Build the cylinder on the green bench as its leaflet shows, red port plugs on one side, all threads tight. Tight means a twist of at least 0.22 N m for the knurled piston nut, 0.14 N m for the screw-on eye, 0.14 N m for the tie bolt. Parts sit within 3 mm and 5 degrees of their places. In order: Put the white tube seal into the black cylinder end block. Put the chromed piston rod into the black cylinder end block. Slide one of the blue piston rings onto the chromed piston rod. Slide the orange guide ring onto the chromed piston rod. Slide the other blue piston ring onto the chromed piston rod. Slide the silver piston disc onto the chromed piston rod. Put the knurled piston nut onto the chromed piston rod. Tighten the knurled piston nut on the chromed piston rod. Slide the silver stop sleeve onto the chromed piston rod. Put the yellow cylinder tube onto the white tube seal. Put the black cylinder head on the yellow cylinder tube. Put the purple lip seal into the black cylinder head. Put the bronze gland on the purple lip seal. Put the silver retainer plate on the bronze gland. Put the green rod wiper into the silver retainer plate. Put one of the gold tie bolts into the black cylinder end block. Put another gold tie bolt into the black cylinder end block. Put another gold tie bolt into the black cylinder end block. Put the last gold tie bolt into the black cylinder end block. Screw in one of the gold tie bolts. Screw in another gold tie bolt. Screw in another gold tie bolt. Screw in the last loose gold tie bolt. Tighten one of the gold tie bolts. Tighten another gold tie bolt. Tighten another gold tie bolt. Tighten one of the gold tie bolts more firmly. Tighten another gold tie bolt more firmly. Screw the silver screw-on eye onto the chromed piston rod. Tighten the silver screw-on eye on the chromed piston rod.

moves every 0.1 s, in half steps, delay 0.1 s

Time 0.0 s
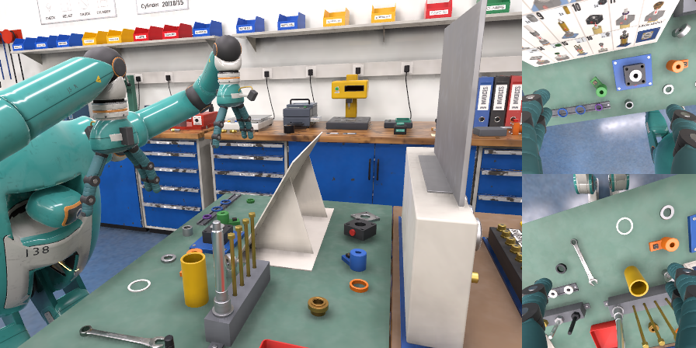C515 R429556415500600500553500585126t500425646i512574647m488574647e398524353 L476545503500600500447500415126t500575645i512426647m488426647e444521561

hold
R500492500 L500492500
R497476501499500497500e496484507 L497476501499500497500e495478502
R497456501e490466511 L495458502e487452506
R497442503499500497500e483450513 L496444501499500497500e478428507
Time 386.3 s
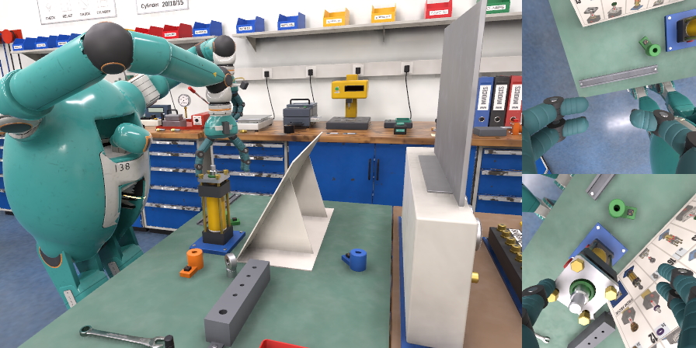C515 R470564493499600500590500543114t500432644i512563647m488563647e426488435 L468540557500600500444500417041t500530629i512472630m488472630e443482627

R451500488t500506501
R484500452
R534498431t500498500
R541500465t500497500
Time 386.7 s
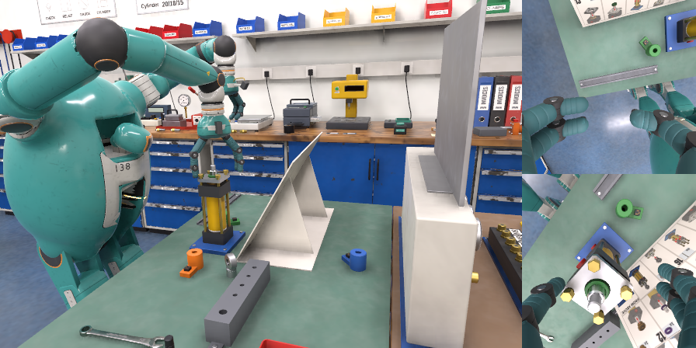C515 R466563489500600500590500543107t500439646i512563647m488563647e424487430 L468540557500600500444500417041t500530629i512472630m488472630e443482627

R523502514t500498500e511500523
R498500525
R482498511
R475500512
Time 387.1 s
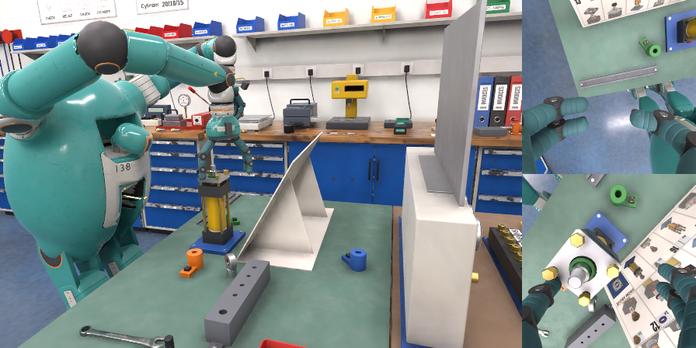C515 R471564486500600500590501544110t500436646i512563647m488563647e424488430 L469540557500600500444500417041t500530629i512472630m488472630e443482627

R478500520t500498499
R491498527
R503500528t500502500
R514500522t500504501
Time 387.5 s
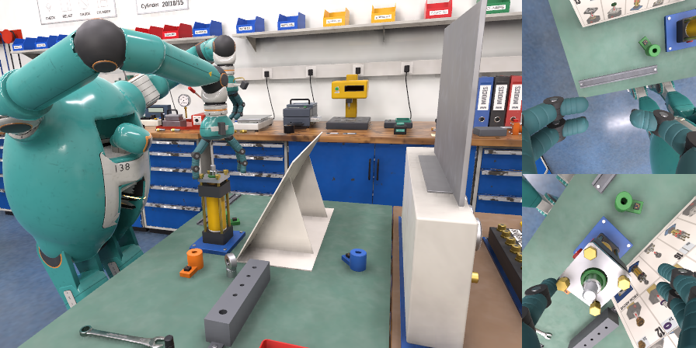C515 R467564489500600500590500544114t500432645i512563647m488563647e424487431 L468540557500600500444500417041t500530629i512472630m488472630e443482627

R521500513t500506501
R521498512t500507502
R514498509t500509502
R479500499t500507502
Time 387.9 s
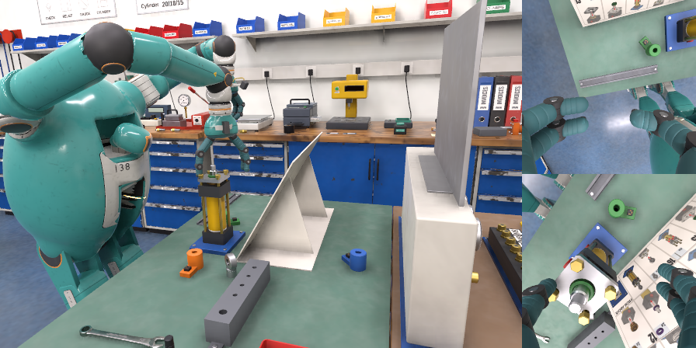C515 R470564493499600500590500543113t500433645i512563647m488563647e426488435 L468540557500600500444500417041t500530629i512472630m488472630e443482627

R452500486t500503501
R487500451
R538500426t500498500e486506466
R540502446t500498499
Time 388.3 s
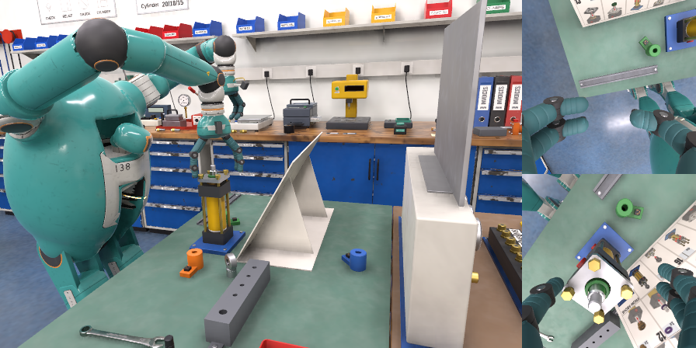C515 R466563488500600500590500543108t500438646i512563647m488563647e424487429 L468540557500600500444500417041t500530629i512472630m488472630e443482627

R517500482
hold
hold
hold
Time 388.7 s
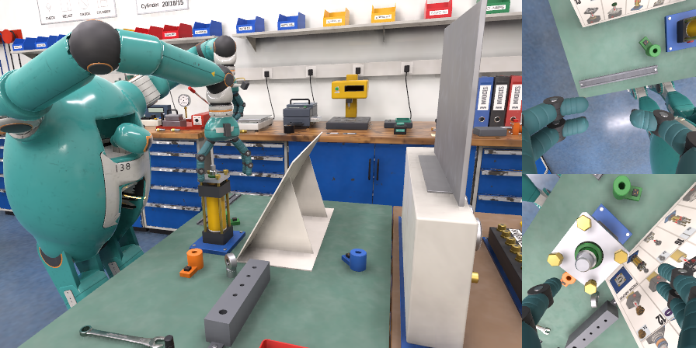C515 R471564481499600501590500543110t500436645i512563647m488563647e423488427 L469540557500600500444500417041t500530629i512472630m488472630e443482627

hold
R504502518
R505502535
R495500528
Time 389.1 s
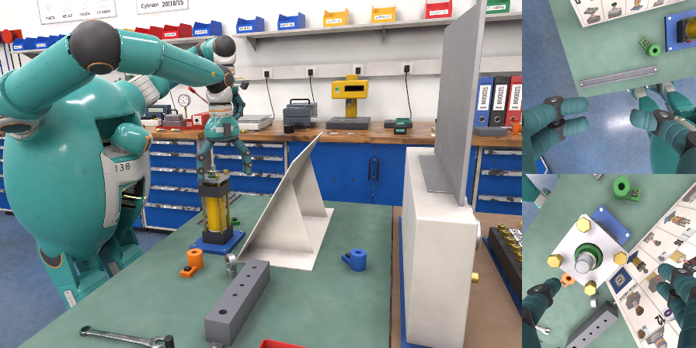C515 R471564483500600500590500543110t500436645i512563647m488563647e423488428 L469540557500600500444500417041t500530629i512472630m488472630e443482627

R482500511
R476500509
R477500518
R486500529t500498500
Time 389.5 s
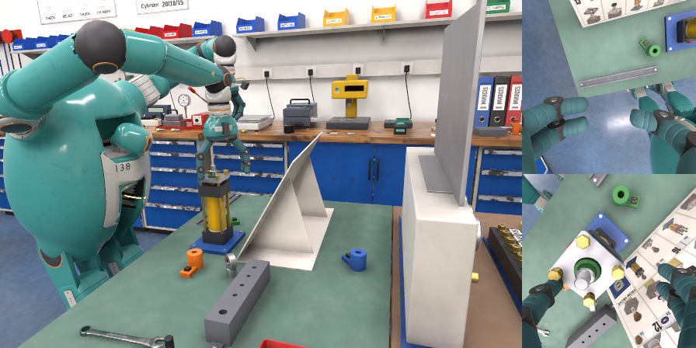C515 R469564486500600500590500544109t500437645i512563647m488563647e424487430 L469540557500600500444500417041t500530629i512472630m488472630e443482627

R499500529
R512500521
R519498513t500505502
R520498511t500507502
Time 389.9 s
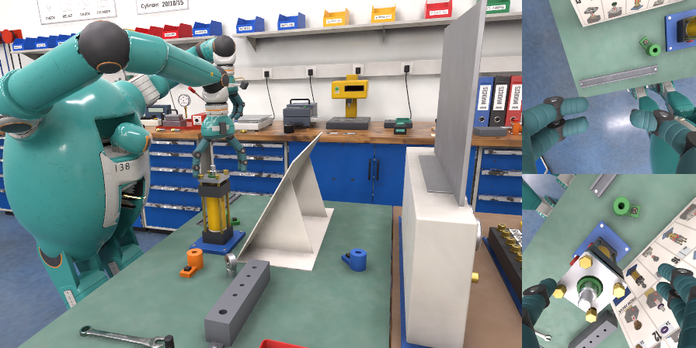C515 R468564491499600500590501544116t500431644i512563647m488563647e425488432 L468540557500600500444500417041t500530629i512472630m488472630e443482627

R514498509t500509503
R479500499t500509502
R451500483t500506501e479478470
R485500451
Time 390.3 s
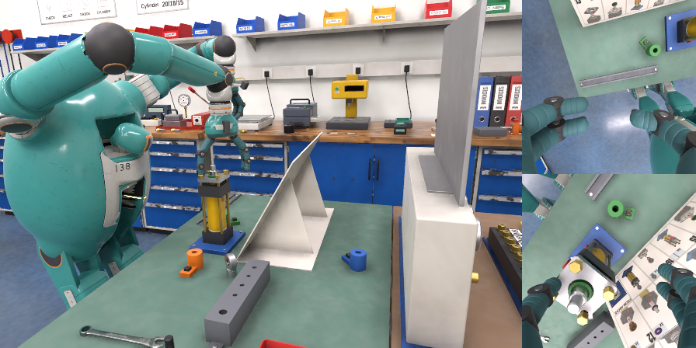C515 R468564493499600500590501543109t500437646i512563647m488563647e426488434 L469540557500600500444500417041t500530629i512472630m488472630e443482627

R536496430t500498499
R541500465t500496499
R522500516
R497500527
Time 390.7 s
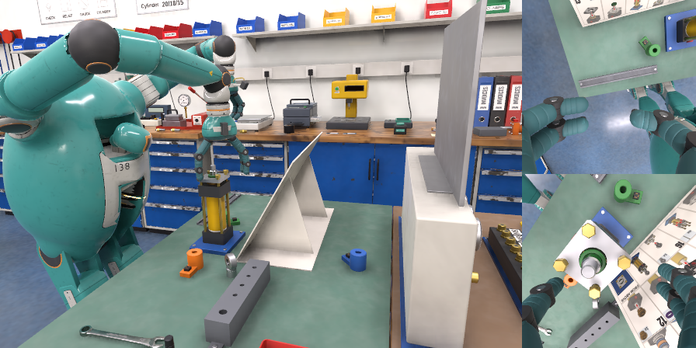C515 R470563483500600501590500543108t500438646i512563647m488563647e423488428 L469540557500600500444500417041t500530629i512472630m488472630e443482627

R480500514
R475500511
R477500518
R492500525
